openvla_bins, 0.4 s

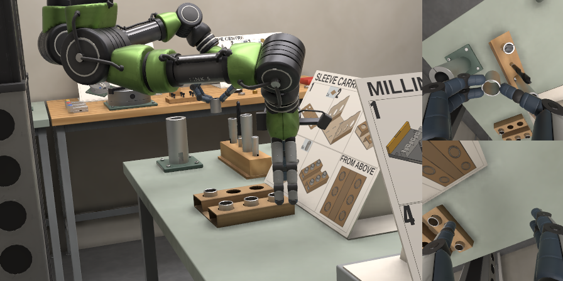R 133 78 1135, 6 98 20, -10 21 -97, 126, tips 0 -75 145, 12 74 147, -12 74 147. L 13 -104 1720, 5 97 22, 96 1 -27, 21, tips 0 19 129, 12 -19 130, -12 -20 131. Base. Camera 1284, -6 -98 -21

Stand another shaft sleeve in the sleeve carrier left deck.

128 128 128 128 128 128 254 128 128 128 128 128 128 128 128 128 121 158 63 130 156 135 14 128 128 128 128 128 128 128 128 128 128 128 128
